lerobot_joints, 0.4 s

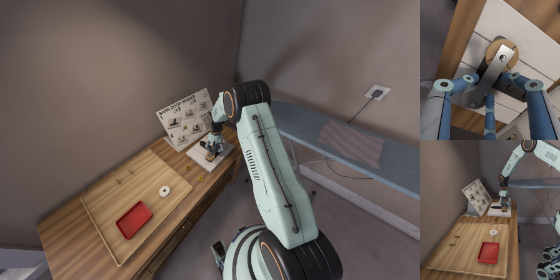R joints 9 47 88 2 37 -35, 537 -85 70, 0 0 -100, 91 42 0, 46, tips 0 -31 147, 26 16 147, -27 15 146. Torso joints 282. Base. Camera 43 177 790, 60 -27 -75, -42 -91 0
{"j1.pos": 8.6, "j2.pos": 47.4, "j3.pos": 88.0, "j4.pos": 2.0, "j5.pos": 37.3, "j6.pos": -35.2, "grip.pos": 32, "thumb_x.pos": 0.0, "thumb_y.pos": -31.1, "thumb_z.pos": 146.6, "index_x.pos": 26.4, "index_y.pos": 15.6, "index_z.pos": 146.5, "middle_x.pos": -26.8, "middle_y.pos": 15.1, "middle_z.pos": 146.5, "t1.pos": 282.3, "forward.pos": 0.0, "left.pos": 0.0, "turn_left.pos": 0.0}

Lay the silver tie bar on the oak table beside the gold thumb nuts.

{"j1.pos": 8.6, "j2.pos": 47.9, "j3.pos": 87.9, "j4.pos": 2.0, "j5.pos": 37.0, "j6.pos": -35.2, "grip.pos": 33, "thumb_x.pos": 0.0, "thumb_y.pos": -31.2, "thumb_z.pos": 146.5, "index_x.pos": 27.3, "index_y.pos": 15.8, "index_z.pos": 146.9, "middle_x.pos": -26.3, "middle_y.pos": 15.7, "middle_z.pos": 146.7, "t1.pos": 282.3, "forward.pos": -0.1, "left.pos": 0.0, "turn_left.pos": 0.0}
